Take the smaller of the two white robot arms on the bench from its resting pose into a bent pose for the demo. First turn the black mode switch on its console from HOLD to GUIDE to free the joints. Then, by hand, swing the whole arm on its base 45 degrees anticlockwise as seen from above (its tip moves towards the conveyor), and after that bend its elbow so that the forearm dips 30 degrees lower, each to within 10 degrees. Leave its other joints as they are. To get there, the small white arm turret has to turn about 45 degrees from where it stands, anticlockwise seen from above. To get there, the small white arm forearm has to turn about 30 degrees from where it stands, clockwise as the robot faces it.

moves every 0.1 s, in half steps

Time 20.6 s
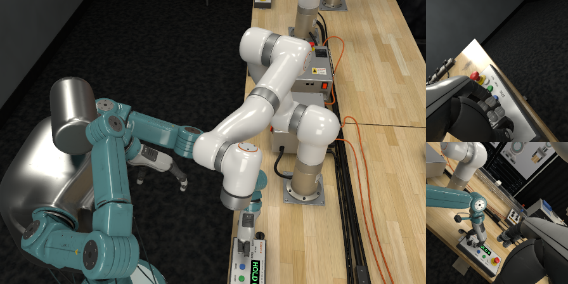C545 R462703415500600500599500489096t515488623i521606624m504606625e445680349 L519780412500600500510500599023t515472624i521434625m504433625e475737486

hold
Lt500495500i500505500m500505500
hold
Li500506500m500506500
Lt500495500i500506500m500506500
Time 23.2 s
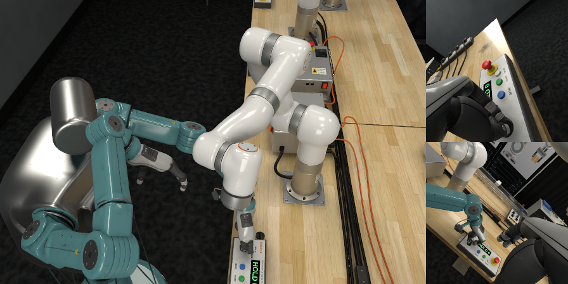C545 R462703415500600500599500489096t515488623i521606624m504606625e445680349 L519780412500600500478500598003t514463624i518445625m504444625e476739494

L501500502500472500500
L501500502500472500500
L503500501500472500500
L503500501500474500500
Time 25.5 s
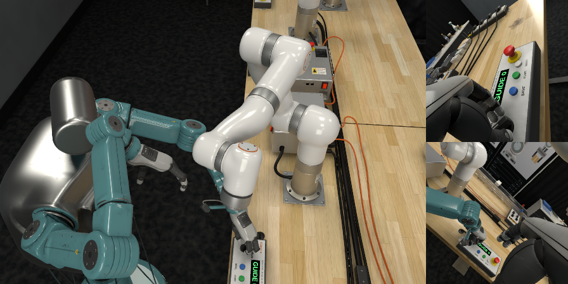C545 R462703415500600500599500489096t515488623i521606624m504606625e445680349 L519780412500600500440500580023t515472624i520433625m504434625e476740497

L500480500t500504500i501497500m500496500
L500468500
L500460500
L495458507500498500500t500505500i500495500m500496500
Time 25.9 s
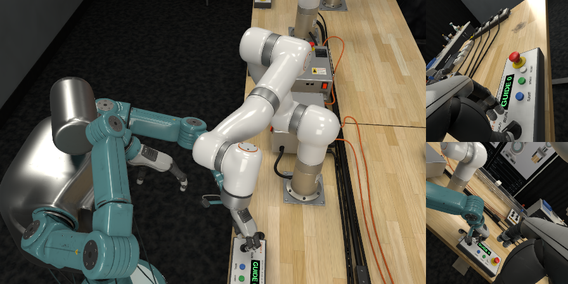C545 R462703415500600500599500489096t515488623i521606624m504606625e445680349 L519772412500600500440500580030t515476624i521431625m504430625e476737497

L486464520500496500500t500510500i500490500m500490500e506480526
L479470535500496500500t500515500i500485500m500486500
L477472540501496502500t501513500m500488500
L475474544501494502500t501501500i500499500m501500500
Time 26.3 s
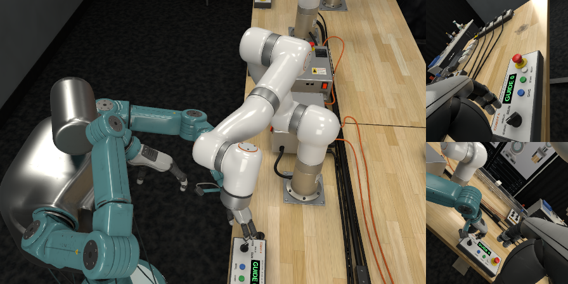C545 R462703415500600500599500489096t515488623i521606624m504606625e445680349 L514766419500600500437500578058t515490624i521416625m504416625e477734505

L472478547500492500500t500502500i500499500m500498500
L471486554500492500500t500506500i500494500m500494500
L473492558501494502500t500514500i500486500m500486500
L472496561501494502500t500517500i500483500m500483500
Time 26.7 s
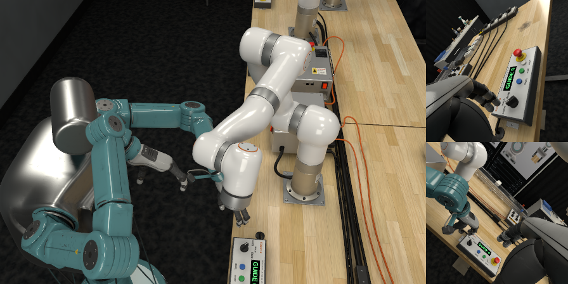C545 R462703415500600500599500489096t515488623i521606624m504606625e445680349 L508763431500600499433501574074t515497625i521408626m504409626e476735516

L472498561501492502500t500518499i500487500m500482500
L473496562501492502500i500491499
L473494562501492502500i500495499
L470496562501492502500i500497499
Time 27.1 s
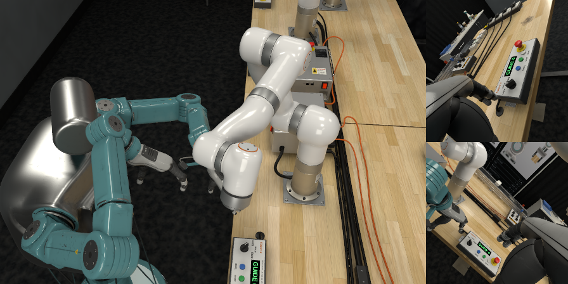C545 R462703415500600500599500489096t515488623i521606624m504606625e445680349 L502762445500600499429500570096t515512623i521396625m504394626e472735529

L472496561500492500500e475492557
L474494560500492500500
L474494560503492501500
L473496558503494501500
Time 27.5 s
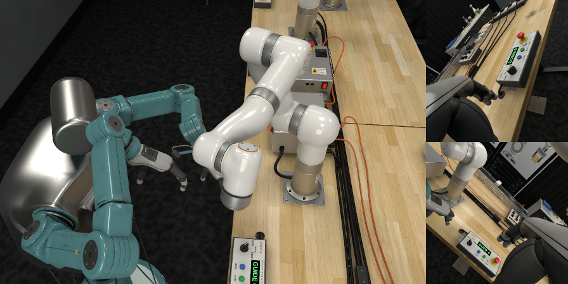C545 R462703415500600500599500489096t515488623i521606624m504606625e445680349 L497761456501600500425501566096t515512623i521395624m504394625e466734542

L475496554501494502500
L476496552501494502500
L477498549500494500500
L478498546500494500500
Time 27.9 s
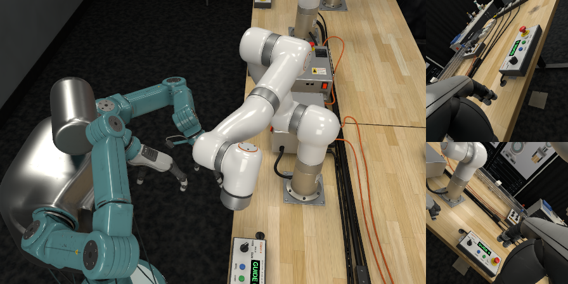C545 R462703415500600500599500489096t515488623i521606624m504606625e445680349 L491760469501600500422501562096t515512623i521395624m504394625e458733552

L481498543501494502500
L483496537501494502500
L485496532
L489498523500498500500
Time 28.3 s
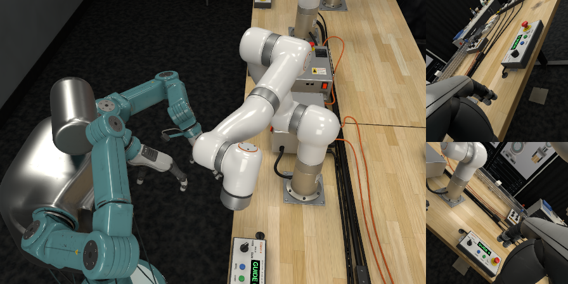C545 R462703415500600500599500489096t515488623i521606624m504606625e445680349 L488759477500600500420500560096t515512623i521395624m504394625e451731559

hold
L499500503
hold
hold
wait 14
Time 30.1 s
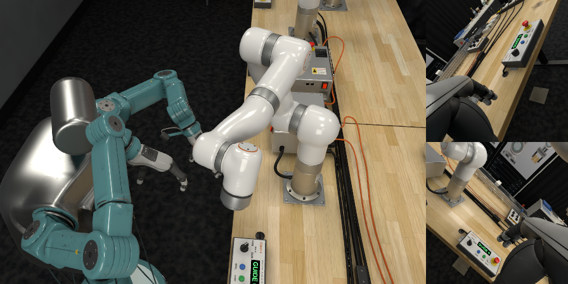C545 R462703415500600500599500489096t515488623i521606624m504606625e445680349 L487759478500600500419500559096t515512623i521395624m504394625e450731561

R500496500 L500496500
R500488500e498488501 L500488500e499492498
R498478501e496478500 L500478500e498484496
R496470502e494470501 L497470499e496478495
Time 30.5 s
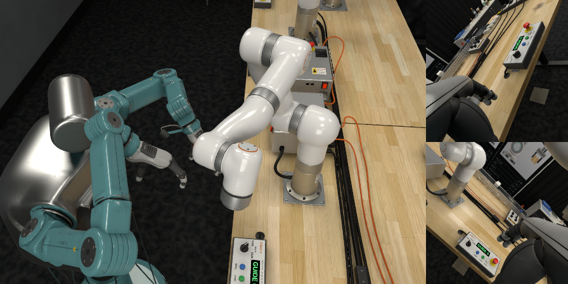C545 R462699415500600500599500489096t515488623i521606624m504606625e445678350 L487756478500600500419500559096t515512623i521395624m504394625e449729560

R497462499e494466501 L497462499e496472495
R500454500e492462502 L500454500e496464495
R500448500e490460503 L501450502e497464495
R500454500e493462504 L500454500e497466495
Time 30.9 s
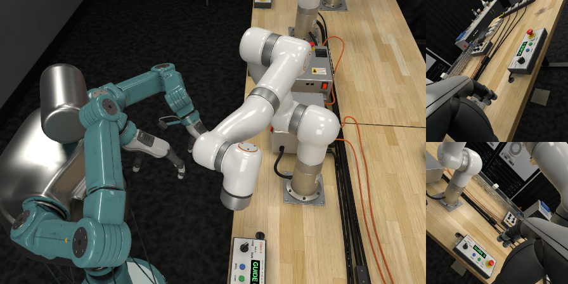C545 R462689415500600500599500489096t515488623i521606624m504606625e443669350 L487746478500600500419500559096t515512623i521395624m504394625e449722559

R500458500e494462501 L500456500e496466495
R500460500e494462501 L500458500e494464496
R500458500e494462501 L500458500e494462496
R500458500e494462501 L500458500e496462495
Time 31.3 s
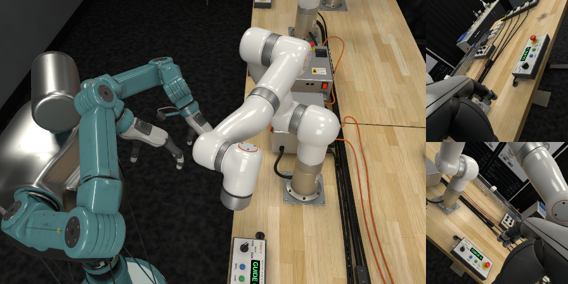C545 R462680415500600500599500489096t515488623i521606624m504606625e441661350 L487736478500600500419500559096t515512623i521395624m504394625e448714558

R500460500e496462500 L500462500e495464498
R500460500e496462500 L502460499e495462498
R500458500e494460501 L502456499e496460497
R500458500e496462500 L500458500e496462497
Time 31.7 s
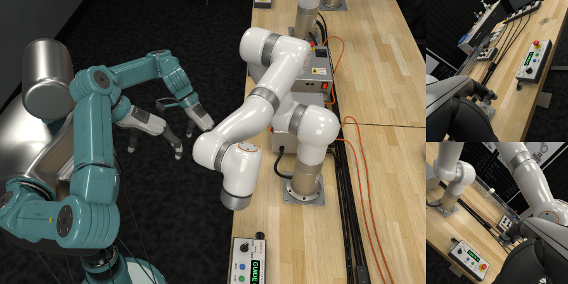C545 R462671415500600500599500489096t515488623i521606624m504606625e440653350 L487727478500600500419500559096t515512623i521395624m504394625e447706557

R502462499e496462500 L500462500e495464498
R503460501e496460500 L500460500e495462498
R500456500e496458502 L500456500e496460497
R500454500e496458502 L500454500e496460497
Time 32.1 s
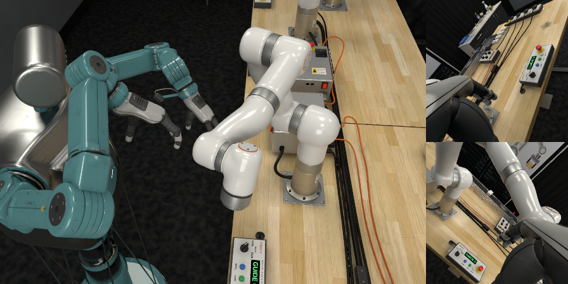C545 R462661415500600500599500489096t515488623i521606624m504606625e439644351 L487718478500600500419500559096t515512623i521395624m504394625e446697557

R500456500e496458502 L500456500e496460497
R500458500e496460502 L500458500e496460497
R500458500e496460502 L500458500e498462496
R502462499e497462499 L500462500e496464497
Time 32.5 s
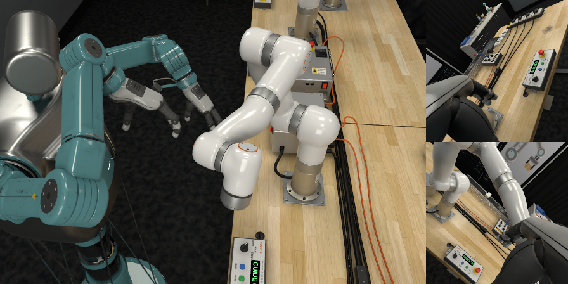C545 R462652415500600500599500489096t515488623i521606624m504606625e439635351 L487709477500600500419500559096t515512623i521395624m504394625e445689556

R502460499e497460499 L500460500e496462497
R500456500e498458501 L502456499e498460496
R500454500e498456501 L502454499e498460496
R501456502e498456501 L500456500e499460498
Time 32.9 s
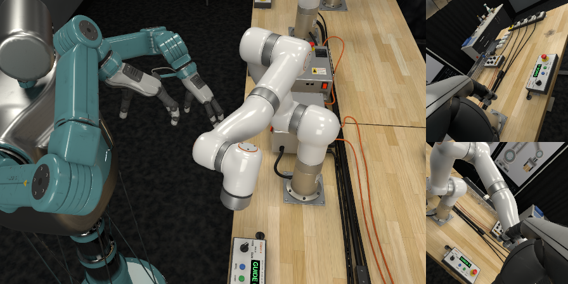C545 R462643415500600500599500489096t515488623i521606624m504606625e438626351 L487699477500600500419500559096t515512623i521395624m504394625e445680555

R500458500e498460501 L500460500e499462498
R500462500e500464500 L500462500e499466498
R502468499e502466499 L500468500e496470497
R500476500e501470497 L500476500e495474498
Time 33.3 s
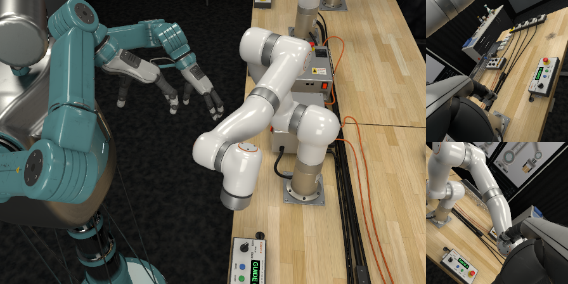C545 R462635415500600500599500489096t515488623i521606624m504606625e438618351 L487692477500600500419500559096t515512623i521395624m504394625e444673555

R500486500e501482497 L500484500
R500494500
hold
hold
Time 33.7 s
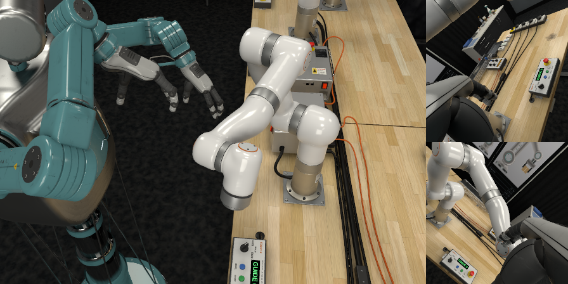C545 R462634415500600500599500489096t515488623i521606624m504606625e438616351 L487691477500600500419500559096t515512623i521395624m504394625e444671555

hold
hold
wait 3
Rt502500500i500501500
Rt524515503i501509496m500505499
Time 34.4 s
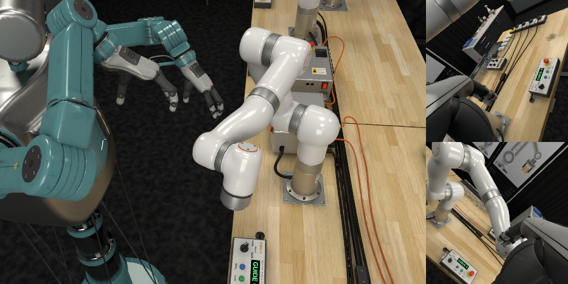C545 R462634415500600500599500489096t516488623i521606624m504606625e438616351 L487691477500600500419500559096t515512623i521395624m504394625e444671555

Rt552545494i502520490m500517497
Rt558574475i505535475m500530490
Rt531590456i505532474m500538481
Rt496577456i504520482m500529481
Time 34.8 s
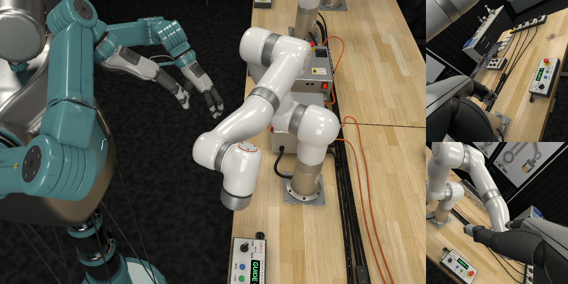C545 R462634415500600500599500489056t579569595i526638604m504642612e438616351 L487691477500600500419500559096t515512623i521395624m504394625e444671555

Rt481547471m500515488
Rt482521487m500507493
Rt490507497i500503496
Rt494504499
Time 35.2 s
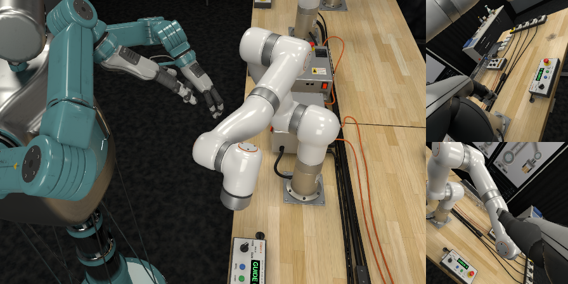C545 R462634415500600500599500489030t559602574i527641600m504653602e438616351 L487691477500600500419500559096t515512623i521395624m504394625e444671555

Rt496502500
hold
Rt501499500
Rt499500500
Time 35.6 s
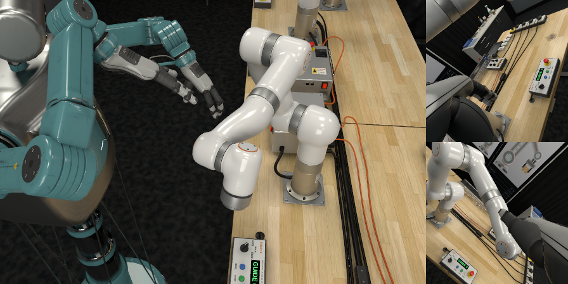C545 R462634415500600500599500489029t556603574i526641600m504654602e438616351 L487691477500600500419500559096t515512623i521395624m504394625e444671555

hold
Rt499501500
hold
hold
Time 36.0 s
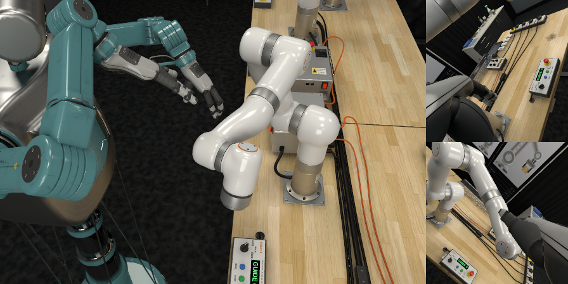C545 R462634415500600500599500489029t556604574i526641600m504654602e438616351 L487691477500600500419500559096t515512623i521395624m504394625e444671555

hold
hold
Rt501500500
hold
hold
Rt497501500
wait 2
Rt501500500
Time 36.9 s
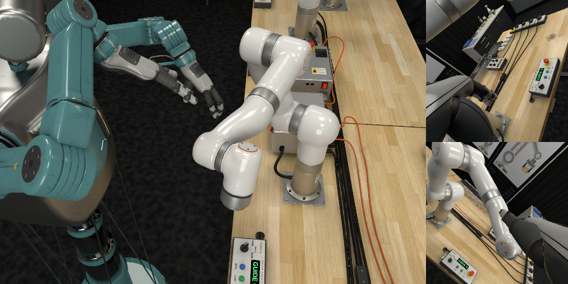C545 R462634415500600500599500489028t554604574i526641600m504654602e438616351 L487691477500600500419500559096t515512623i521395624m504394625e444671555

hold
hold
Rt501500500
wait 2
Rt497501500
Rt496501500
Rt497501500
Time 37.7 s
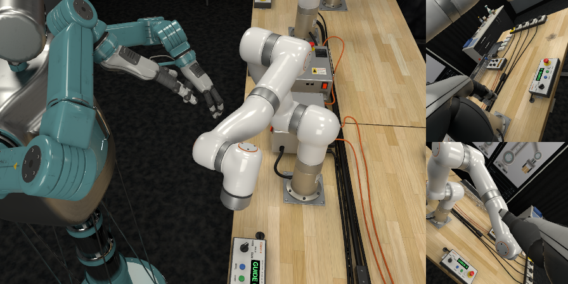C545 R462634415500600500599500489028t554604574i526641600m504654602e438616351 L487691477500600500419500559096t515512623i521395624m504394625e444671555

Rt501500500
hold
hold
Rt501499500
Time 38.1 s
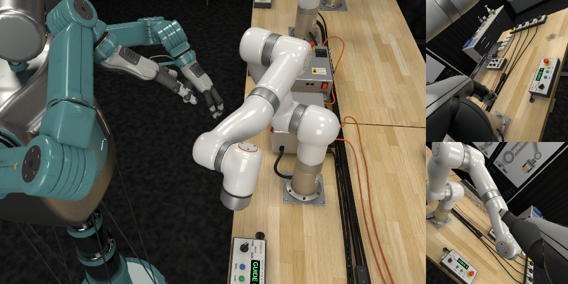C545 R462634415500600500599500489028t555604574i526641600m504654602e438616351 L487691477500600500419500559096t515512623i521395624m504394625e444671555

hold
Rt501500500
hold
hold
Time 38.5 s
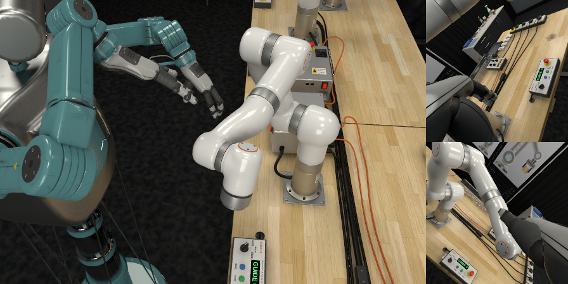C545 R462634415500600500599500489029t556604574i526641600m504654602e438616351 L487691477500600500419500559096t515512623i521395624m504394625e444671555

Rt499500500
hold
hold
hold
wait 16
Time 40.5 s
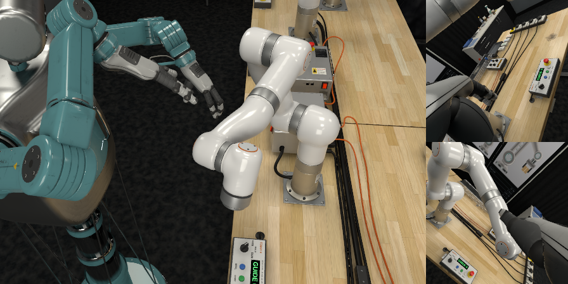C545 R462634415500600500599500489029t555604574i526641600m504654602e438616351 L487691477500600500419500559096t515512623i521395624m504394625e444671555

R501512502498504496500
R501524502498508492500e494492496
R502532504497512488500e487482495
R501534502496514487500e487480500
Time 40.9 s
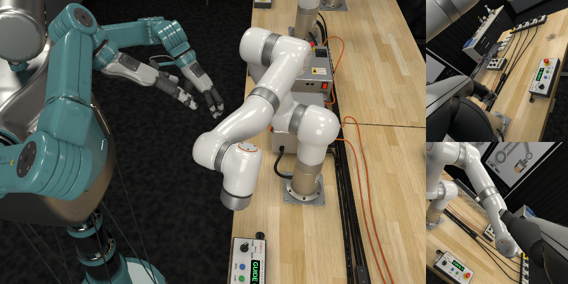C545 R463639415506600498598493483029t555604574i526641600m504654602e437614350 L487691477500600500419500559096t515512623i521395624m504394625e444670555

R502540504495514485500e487478506
R503542505497514484500e487474511
R501546506494516483500e492474520
R501548506494518483500e494472529
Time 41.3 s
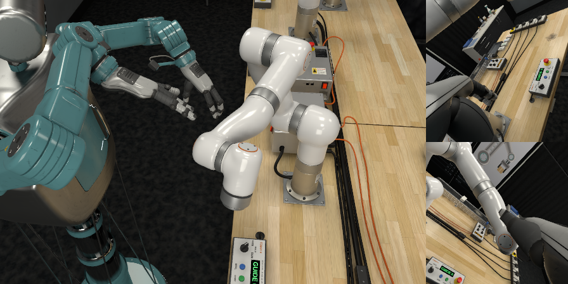C545 R463649416518598492594480472029t555604574i526641600m504654602e435609353 L487691477500600500419500559096t515512623i521395624m504394625e444671555

R503548505496518482500e495472536
R503546505496516482500e499472543
R502548504494516483500e501474551
R500546504494516483500e498474559
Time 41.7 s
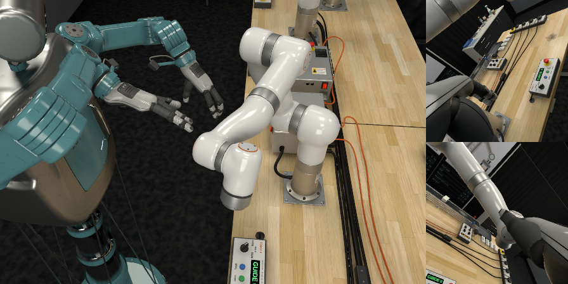C545 R464659416529594485586467461029t555604574i526641600m504654602e434603362 L487691477500600500419500559096t515512623i521395624m504394625e444670555

R501542506495516485500e497476562
R503538505496514487500e497480562
R502534504497512488500e499486556
R503528501497510490500e501492547
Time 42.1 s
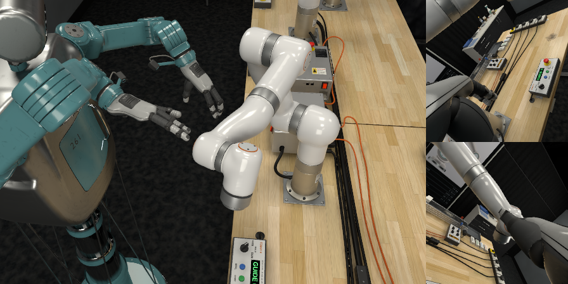C545 R465667417537591479578458454029t555604574i526641600m504654602e434599375 L487690478500600500419500559096t515512623i521395624m504394625e444671555

R510516497e496494524
R516506492e491490504
R515500490e489490496
R513498491500500500500e489490496
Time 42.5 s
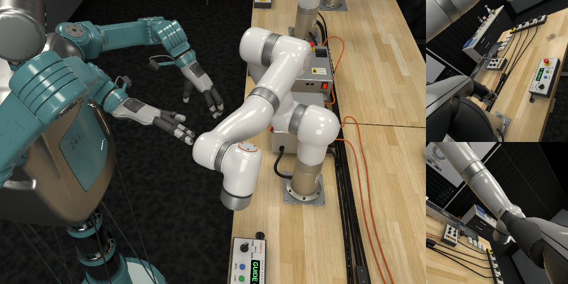C545 R468668416537590478577456453029t555604574i526641600m504654602e433597378 L487691477500600500419500559096t515512623i521395624m504394625e444670555

R512500492
R510500493
R508500494
R508500494
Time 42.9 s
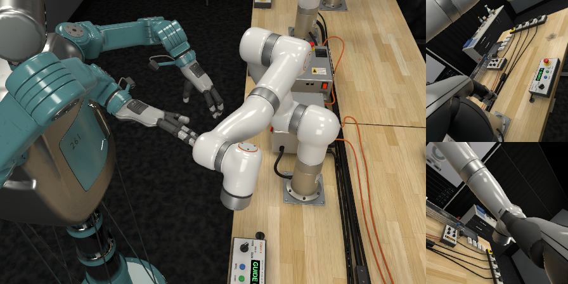C545 R470668414538590478577456453029t555604574i526642600m504654602e432596376 L487691477500600500419500559096t515512623i521395624m504394625e444670555

R507500492500498500500 L500500500
R508500489m501500500
R509500487500498500500
R511502486500498500500
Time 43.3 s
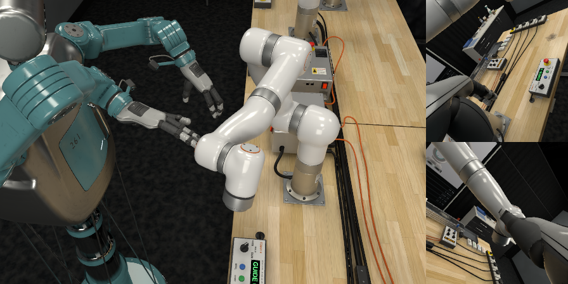C545 R471668412539590478577455455029t555604574i526642600m504653603e432596374 L487691478500600500419500559096t515512623i521395624m504394625e444670555

R511502486500498500500
R511502486m500501499
R510500488501498502500
R510502488
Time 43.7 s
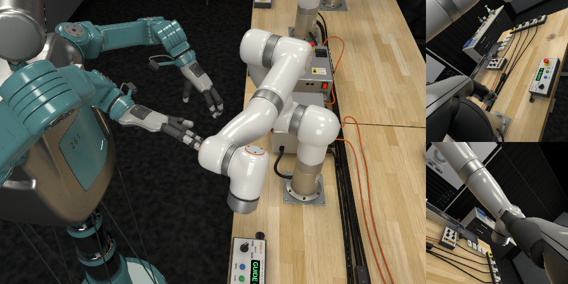C545 R473668410539589478578455456029t555604574i526642599m505653603e432597371 L487691478500600500419500559096t515512623i521395624m504394625e444670555

R507502492501498502500m500501498
Rm500502497
Rm500501498
R502500499i500501499
hold
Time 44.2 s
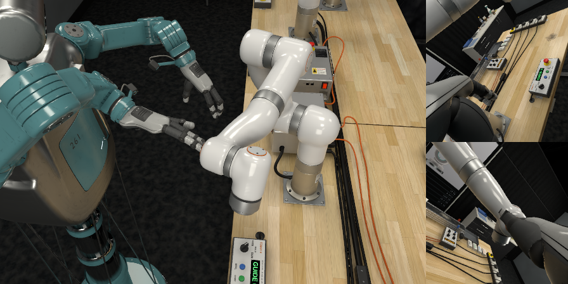C545 R474668409539590479578456456029t555604574i526642599m504654601e431597370 L487691478500600500419500559096t515512623i521395624m504394625e444670555

R502500499500500500500i500502497m499500500
Ri500501498m500500501
Rm500500501
Ri500500499m500500499
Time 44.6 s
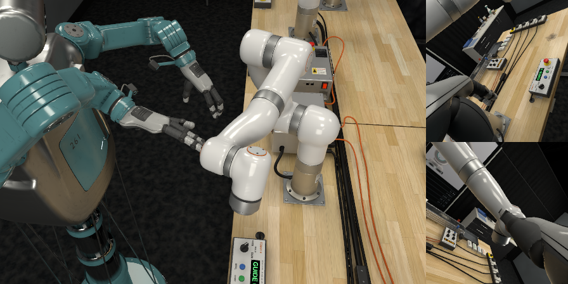C545 R474668409539589478578455456029t555604574i526641600m504653602e432597370 L487691478500600500419500559096t515512623i521395624m504394625e444670555

Ri500501499m500501498
Ri500501499m500501499
Rm500500501
Ri500502498m500500499
